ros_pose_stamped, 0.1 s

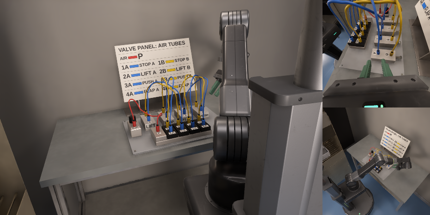R 614 -136 125, -26 68 -69, 93 36 0, 29. Base. Camera -451 244 523, 92 -9 -38, -13 -99 -7
pose: {position: {x: 0.6137, y: -0.1360, z: 0.1255}, orientation: {x: -0.519, y: -0.758, z: -0.223, w: 0.327}}
gripper: {position: 0.0295}
base: {forward: 0.0000, left: 0.0000, turn_left: 0.000}

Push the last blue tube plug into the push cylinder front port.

pose: {position: {x: 0.6053, y: -0.1587, z: 0.1619}, orientation: {x: -0.550, y: -0.748, z: -0.222, w: 0.299}}
base: {forward: 0.0000, left: -0.0001, turn_left: 0.000}
